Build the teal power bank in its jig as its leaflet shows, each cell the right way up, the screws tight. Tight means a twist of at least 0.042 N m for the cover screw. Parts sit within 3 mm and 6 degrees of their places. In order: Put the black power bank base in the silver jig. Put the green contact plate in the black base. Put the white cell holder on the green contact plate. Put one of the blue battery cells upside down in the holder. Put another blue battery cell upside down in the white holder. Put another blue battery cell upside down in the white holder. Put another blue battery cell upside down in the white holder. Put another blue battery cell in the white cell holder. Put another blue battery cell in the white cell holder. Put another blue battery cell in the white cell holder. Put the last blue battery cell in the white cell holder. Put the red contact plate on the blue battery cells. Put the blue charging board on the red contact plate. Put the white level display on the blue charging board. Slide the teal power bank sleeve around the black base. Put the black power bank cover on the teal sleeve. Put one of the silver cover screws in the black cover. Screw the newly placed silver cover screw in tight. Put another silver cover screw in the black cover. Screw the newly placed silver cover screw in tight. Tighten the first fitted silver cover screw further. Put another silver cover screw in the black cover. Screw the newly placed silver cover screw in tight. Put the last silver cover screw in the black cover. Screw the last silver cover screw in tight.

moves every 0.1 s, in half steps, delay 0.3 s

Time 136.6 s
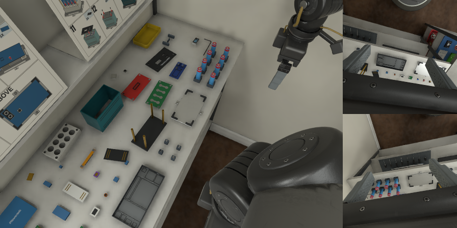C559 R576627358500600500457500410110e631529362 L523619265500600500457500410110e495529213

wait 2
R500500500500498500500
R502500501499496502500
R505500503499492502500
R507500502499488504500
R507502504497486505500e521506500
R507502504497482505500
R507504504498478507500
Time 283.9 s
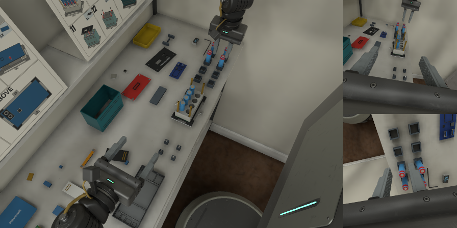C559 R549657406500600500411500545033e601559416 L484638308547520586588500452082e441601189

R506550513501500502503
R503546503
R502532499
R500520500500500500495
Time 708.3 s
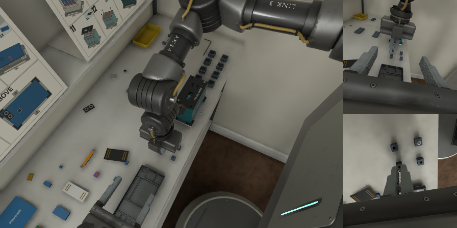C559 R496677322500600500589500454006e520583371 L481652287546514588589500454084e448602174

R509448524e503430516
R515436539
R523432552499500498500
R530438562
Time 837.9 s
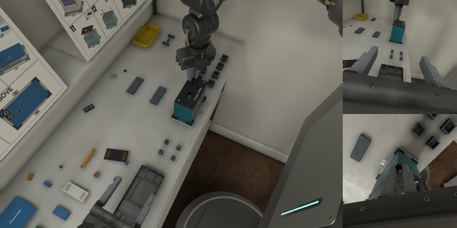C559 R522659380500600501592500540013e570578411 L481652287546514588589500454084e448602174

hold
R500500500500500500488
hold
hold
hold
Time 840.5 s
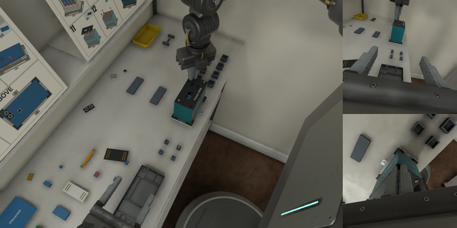C559 R522659380500600501593500537005e570577411 L481652287546514588589500454084e448602174

R500500500500514500500
R500500500500496500500
hold
hold
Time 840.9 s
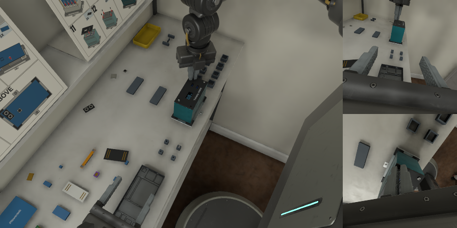C559 R522659380500600501598500520005e570578411 L481652287546514588589500454084e448602174

hold
hold
R500500500500500500514
R500500500500500500507
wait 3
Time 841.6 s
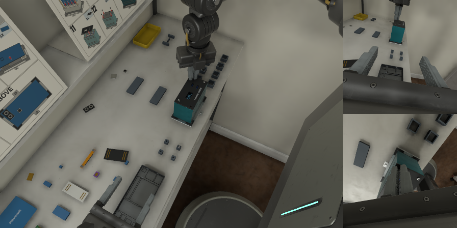C559 R522659380500600501597500523005e570578411 L481652287546514588589500454084e448602174

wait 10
R500500500500498500500
hold
R500500500500498500500
R502500499500498500500
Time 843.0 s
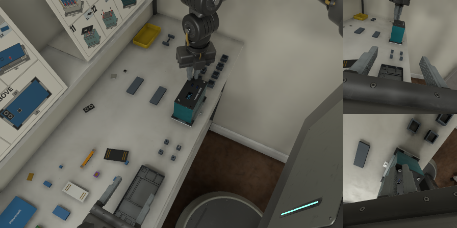C559 R522659380500600501597500523012e570578411 L481652287546514588589500454084e448602174

hold
hold
hold
hold
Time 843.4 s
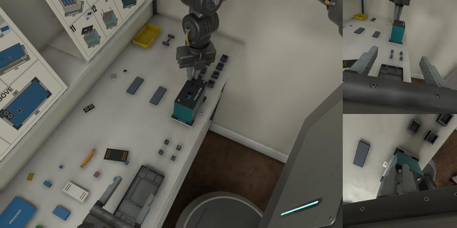C559 R522659379500600501597500525012e570578411 L481652287546514588589500454084e448602174

hold
hold
R500500500500500500488
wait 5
R500500500
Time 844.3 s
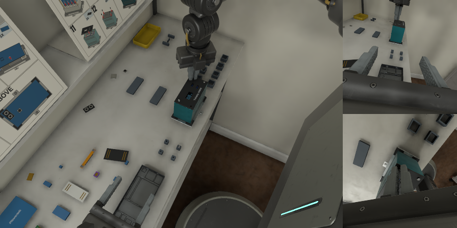C559 R522659380500600501597500525005e570578411 L481652287546514588589500454084e448602174

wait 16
R500500500500504500500
R500500500500512500500
R500500500500520500500
R500500500500520500500
R500500500500494500500
hold
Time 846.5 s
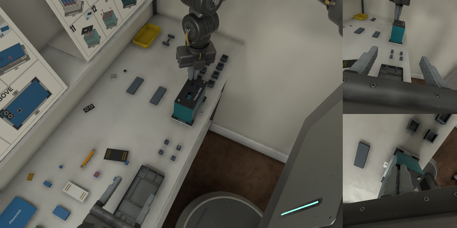C559 R522659380500600501598500520005e570578411 L481652287546514588589500454084e448602174

hold
hold
hold
R500500500500500500514
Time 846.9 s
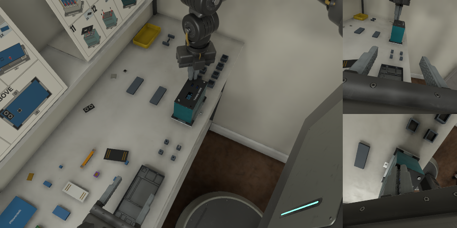C559 R522659380500600501598500520005e570578411 L481652287546514588589500454084e448602174

R500500500500500500507
hold
hold
hold
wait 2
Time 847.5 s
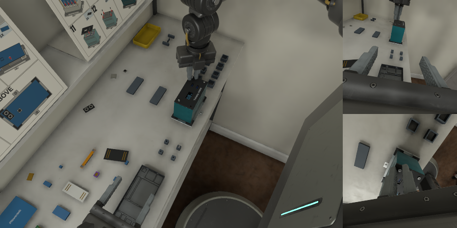C559 R522659380500600501598500520012e570578411 L481652287546514588589500454084e448602174

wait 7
R500494500
R499488498500500500505e498480501
R499486496500502500500
R497490490500508500504e492478500
R495492476500514500500e482476497
R490488459500522500500e468470490
R485488440500526500500e451464481 Le501494502
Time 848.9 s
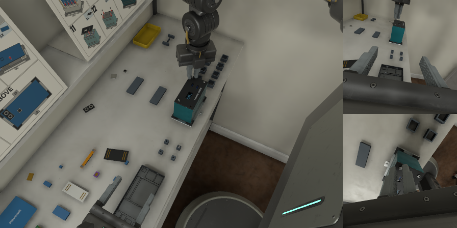C559 R521657379500600501598500520013e569575411 L481652287546513588589500454084e448601174

R484496423500530500500e433464471
R480494416500530500500e422452460
R483502413498532499500e417450451 Le501502502
R483498411498532501500e418456447
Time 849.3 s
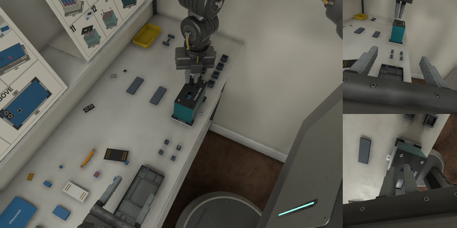C559 R520655371500600500600500505016e562570409 L481652287546514588589500454084e448603173

R485504413500530500500
R492518413500528500500
R489524418500528500500
R484534423498526501500
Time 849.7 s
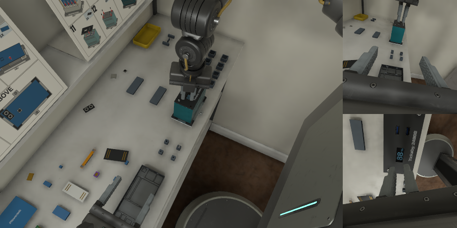C559 R516654354500600500599500483016e545560399 L481651287546513588589500454084e448602174

R483544428498524501500e446540443
R487554439500518500500
R487558454500512500500
R492564471
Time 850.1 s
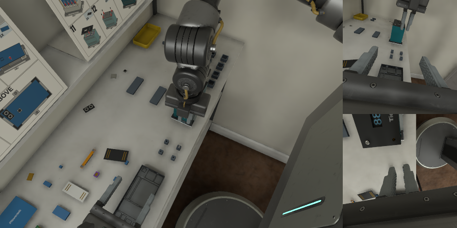C559 R513660336500600500593500463016e531565387 L481652287546514588589500454084e448602174

R498562486
R501548496
R500530500
hold
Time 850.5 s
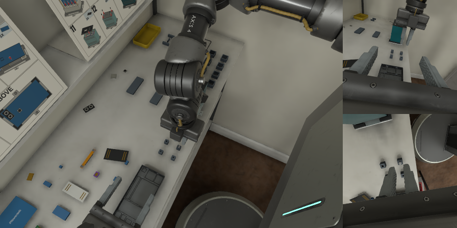C559 R510672326501600500589500455016e524576378 L481652286546514588589500454084e448601174

R501502502
hold
hold
R500500500
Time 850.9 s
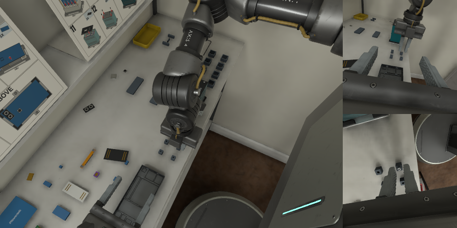C559 R510679325500600500589500455016e524582377 L481652287546514588589500454084e448601174

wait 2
R500504500
R500506500500500500503
R498508501
R498508501
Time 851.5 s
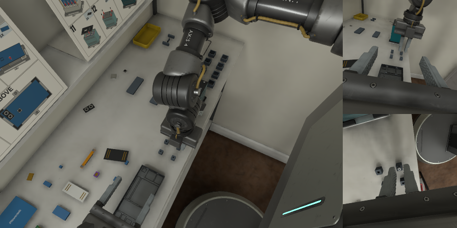C559 R510679325500600500589500455016e524582377 L481652287546514588589500454084e448601174

R500506500500500500496
R500502500
hold
hold
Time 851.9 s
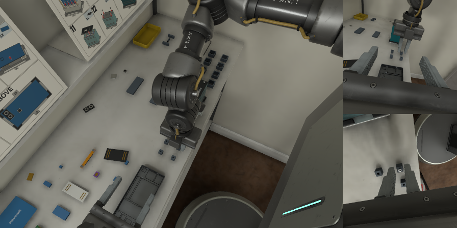C559 R510681326500600500589500455019e525583377 L481652287546514588589500454084e448601174

hold
hold
R500498500500500500485
hold
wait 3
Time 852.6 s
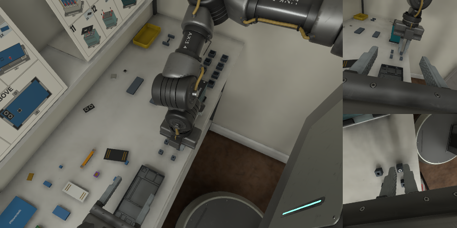C559 R510681326500600500589500455013e525583377 L481652287546514588589500454084e448601174

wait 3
R502498499
R502494499
R501490502
R499486502
R498480501
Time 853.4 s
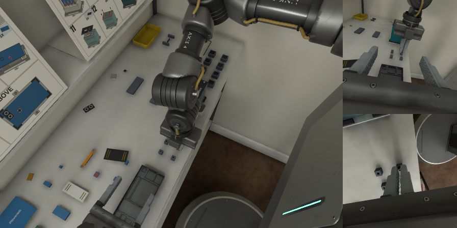C559 R510681325500600500589500455006e524583377 L481652287546514588589500454084e448601174

R498476501
R500476500
R502476501
R504464505
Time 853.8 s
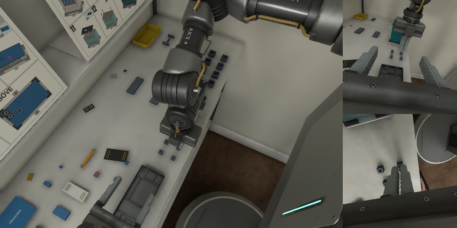C559 R510677326500600500589500455006e524581377 L481652287546514588589500454084e448601174

R507450510
R510440522
R514436533e518428528
R516440547e528416533
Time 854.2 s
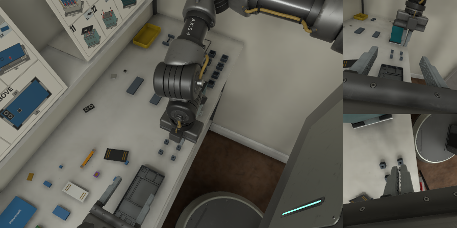C559 R510670326500600500589500455006e524577378 L481652287546514588589500454084e448601174

R520450555
R524466562
R525476566
R524492562e553486545
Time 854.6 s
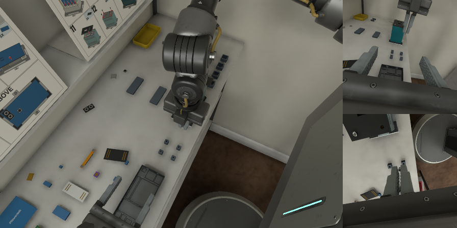C559 R513658334500600500589500455006e528563384 L481652287546514588589500454084e448601174

R519502553
R512508536
R505512517
R502508506
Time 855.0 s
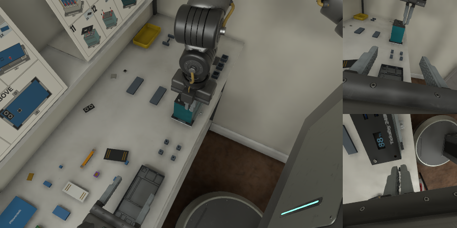C559 R518654347500600500589500455006e540557395 L481652287546514588589500454084e448602174

hold
hold
R501504502
R501508502
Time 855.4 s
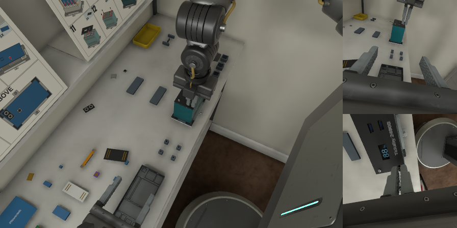C559 R519656351500600500589500455006e544558398 L481652287546514588589500454084e448602174

hold
hold
hold
hold
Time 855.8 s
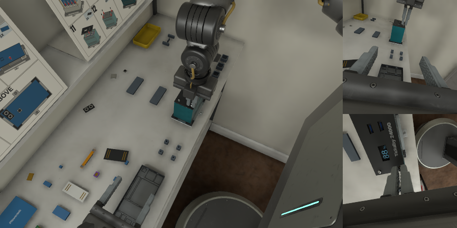C559 R519657351500600500589500455006e544559398 L481652287546514588589500454084e448602174

hold
R499500498
R499502498
hold
R500502500
R500502500
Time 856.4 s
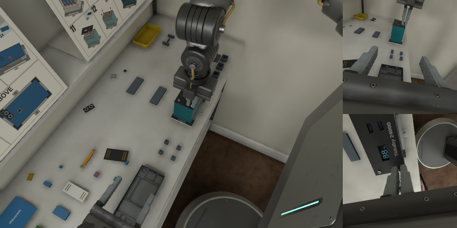C559 R519657351500600500589500455006e544559398 L481652287546514588589500454084e448602174

hold
R500502500
R500504500
hold
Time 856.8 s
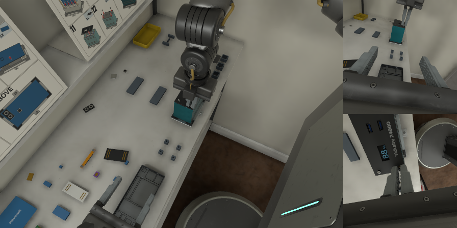C559 R519657351500600500589500455006e544559398 L481652287546514588589500454084e448602174

R500502500
R500502500
R500504500
hold
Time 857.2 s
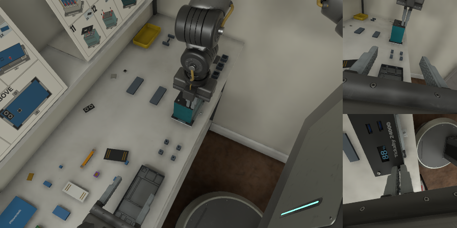C559 R519658351500600500589500455005e543560398 L481652287546514588589500454084e448602174

R500500500
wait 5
R500500500500500500515
R500500500500500500507
hold
hold
hold
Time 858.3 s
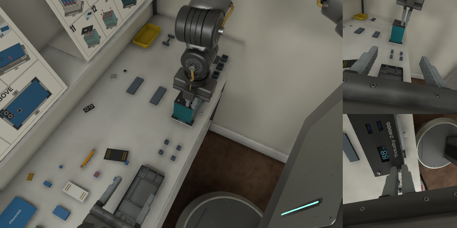C559 R519658351500600500589500454016e543560398 L481652287546514588589500454084e448602174

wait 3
R502500501500500500497
R502500501500500500497
R500500500500500500497
R500500500500500500497
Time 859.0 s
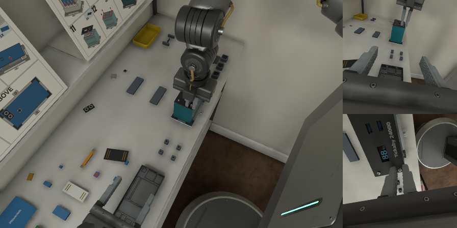C559 R519658351500600500589500455012e543560398 L481652287546514588589500454084e448602174

hold
hold
R500500500
hold
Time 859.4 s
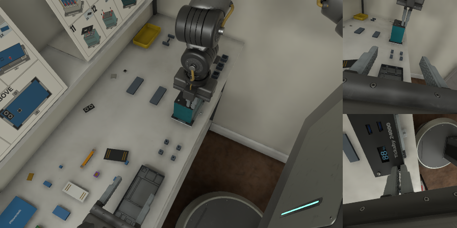C559 R519658351500600500589500455005e544560398 L481652287546514588589500454084e448602174

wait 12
R500500500500504500500
R500500500500516500500
R500500500500526500500
R500500500500530500500
R500500500500532500500
R500500500500532500500
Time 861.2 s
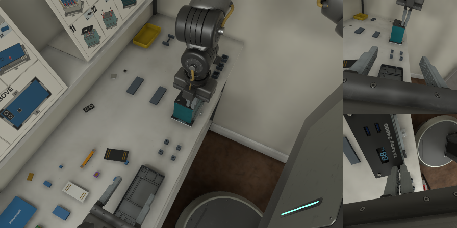C559 R519658351500600500585500448005e544560398 L481652287546514588589500454084e448602174

R500500500500532500500
R500500500500532500500
R500500500500532500500
R500500500501532502500
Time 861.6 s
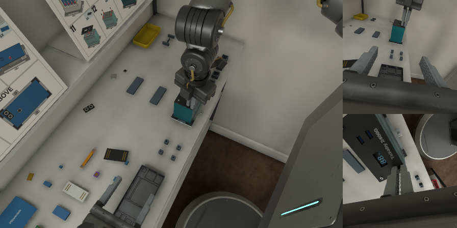C559 R519658351500600500571500430005e544561398 L481652287546514588589500454084e448602174

R500500500501532502500
R500500500500532500500
R500500500500532500500
R500500500500532500500
